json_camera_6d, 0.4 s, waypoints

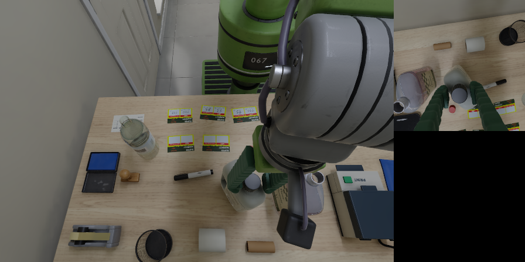R 116 108 412, 6 43 90, -100 1 6, 48. Camera 681, -6 -43 -90
{"arm": {"position": [0.116, 0.108, 0.412], "rotation": [-0.022, 0.904, -0.428, -0.998, 0.006, 0.062], "gripper": 0.048}}

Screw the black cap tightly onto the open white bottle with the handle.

{"arm": {"position": [0.115, 0.098, 0.392], "rotation": [0.325, 0.845, -0.424, -0.944, 0.319, -0.089], "gripper": 0.048}}
